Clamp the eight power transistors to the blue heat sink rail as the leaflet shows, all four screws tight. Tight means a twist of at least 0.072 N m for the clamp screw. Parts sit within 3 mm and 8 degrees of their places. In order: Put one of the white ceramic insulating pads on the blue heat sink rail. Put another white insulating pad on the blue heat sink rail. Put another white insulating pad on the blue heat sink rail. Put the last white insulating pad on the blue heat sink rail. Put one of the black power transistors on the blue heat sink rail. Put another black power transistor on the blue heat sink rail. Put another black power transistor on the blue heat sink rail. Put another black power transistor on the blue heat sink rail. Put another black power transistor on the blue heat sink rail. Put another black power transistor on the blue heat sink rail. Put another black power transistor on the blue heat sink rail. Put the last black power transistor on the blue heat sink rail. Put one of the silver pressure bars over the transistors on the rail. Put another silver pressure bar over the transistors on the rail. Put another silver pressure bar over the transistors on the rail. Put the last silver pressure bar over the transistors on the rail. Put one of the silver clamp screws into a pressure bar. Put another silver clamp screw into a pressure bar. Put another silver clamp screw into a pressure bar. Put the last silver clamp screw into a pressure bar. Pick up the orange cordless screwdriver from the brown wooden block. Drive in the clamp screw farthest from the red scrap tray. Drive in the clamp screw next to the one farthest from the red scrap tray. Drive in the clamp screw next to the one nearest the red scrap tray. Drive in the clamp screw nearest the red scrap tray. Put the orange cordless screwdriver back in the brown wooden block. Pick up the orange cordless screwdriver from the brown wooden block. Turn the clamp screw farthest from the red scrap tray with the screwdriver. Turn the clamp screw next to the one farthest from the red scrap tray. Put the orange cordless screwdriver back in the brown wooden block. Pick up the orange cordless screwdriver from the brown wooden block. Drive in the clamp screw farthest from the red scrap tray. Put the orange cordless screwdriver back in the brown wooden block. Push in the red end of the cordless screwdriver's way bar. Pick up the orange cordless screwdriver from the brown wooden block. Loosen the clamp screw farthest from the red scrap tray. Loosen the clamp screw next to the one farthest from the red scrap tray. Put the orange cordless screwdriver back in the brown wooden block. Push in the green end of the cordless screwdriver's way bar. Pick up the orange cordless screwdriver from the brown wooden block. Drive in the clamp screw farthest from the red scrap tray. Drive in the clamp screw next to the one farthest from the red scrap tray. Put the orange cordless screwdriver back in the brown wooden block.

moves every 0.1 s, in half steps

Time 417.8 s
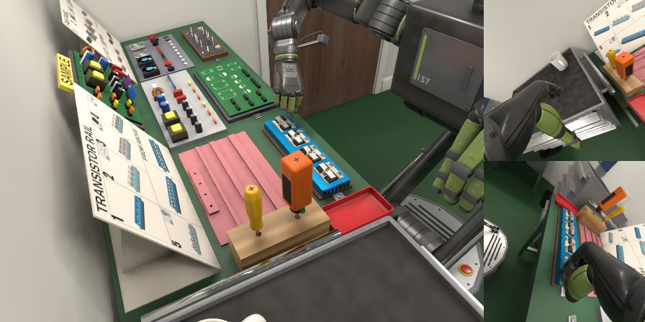C542 R518646456492600497507497400000t521544580i517547624m506543575r490540566l478538560e543598552 L559576325500600500587500549096t515512623i521394624m504394625r487393622l472396602e626585315

R494500498
Ri500501501
R492500500
R492500500i499503501
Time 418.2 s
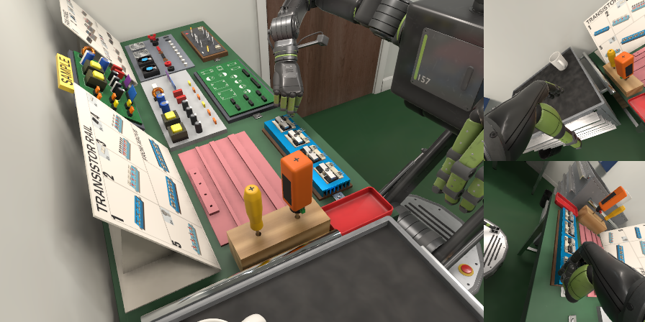C542 R518646456492600497507497400000t521544580i518545624m506543575r490540566l478538560e542597552 L560576325500600500587500549096t515512623i521394624m504394625r487393622l472396602e626585315

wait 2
Ri499505502
R496498501i499506502
R496496499i499507502
R494496498
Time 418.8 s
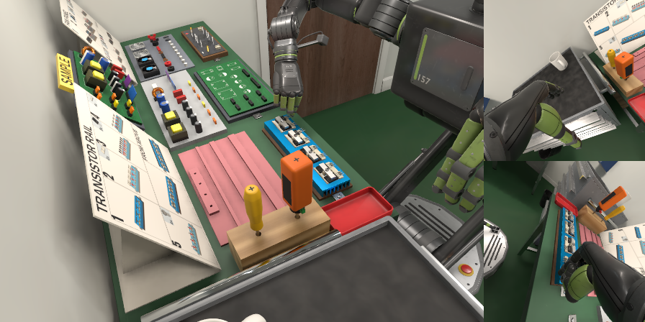C542 R518646456492600497507497400000t521544580i518546624m506543575r490540566l478538560e542598552 L560576325500600500587500549096t515512623i521394624m504394625r487393622l472396602e626585315

hold
hold
R498498499i498507502
R502496501
R504496501i498507502
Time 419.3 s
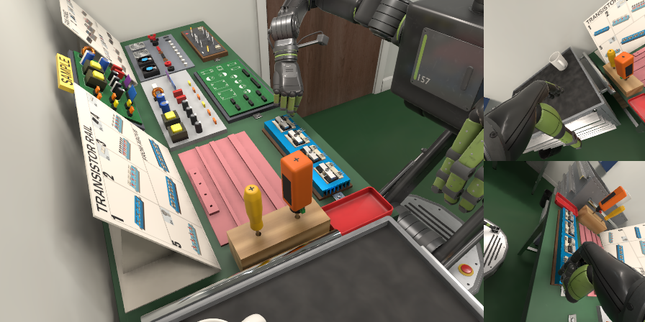C542 R518646456492600497507497400000t521544580i517547624m506543575r490540566l478538560e543598552 L559576325500600500587500549096t515512623i521394624m504394625r487393622l472396602e626585315

R504498501i498507502
hold
Ri499504501
Ri499503501
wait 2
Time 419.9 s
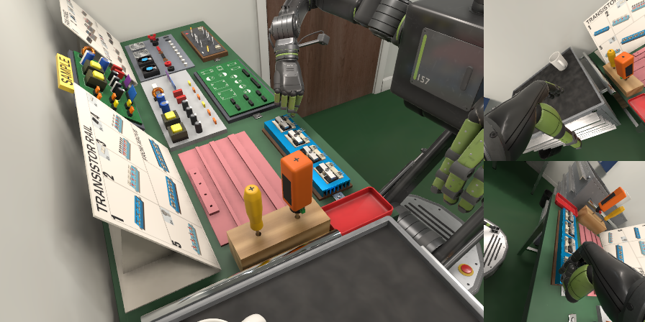C542 R519646456492600497507497400000t521544580i517550625m506543575r490540566l478538560e543598552 L559576325500600500587500549096t515512623i521394624m504394625r487393622l472396602e625585315

R500502500501502498500i499502500
R500504500i499501500
R501504498
R499500498i500501500
